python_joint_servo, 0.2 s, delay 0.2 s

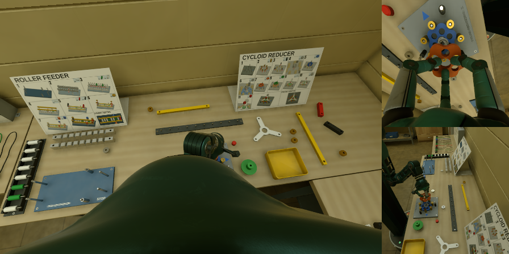R joints 11 -10 140 -27 -99 -147, 316 -94 119, 0 1 -100, -56 83 1, 23, tips 0 -18 150, 18 10 151, -18 10 151. Torso joints 716. Base. Camera 95 -5 792, 48 -4 -88, -8 -100 0
arm.servo_j([0.193, -0.168, 2.444, -0.467, -1.726, -2.560])
arm.gripper.move(0.023)
arm.move_thumb(0.000, -0.018, 0.150)
arm.move_index(0.018, 0.010, 0.151)
arm.move_middle(-0.018, 0.010, 0.151)
torso.move(0.716)
base.move(0.000, 0.000, 0.000)

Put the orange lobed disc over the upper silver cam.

arm.servo_j([0.285, -0.181, 2.416, -0.424, -1.651, -2.603])
arm.gripper.move(0.008)
arm.move_thumb(0.000, 0.000, 0.140)
arm.move_index(-0.008, -0.005, 0.133)
arm.move_middle(0.009, -0.005, 0.134)
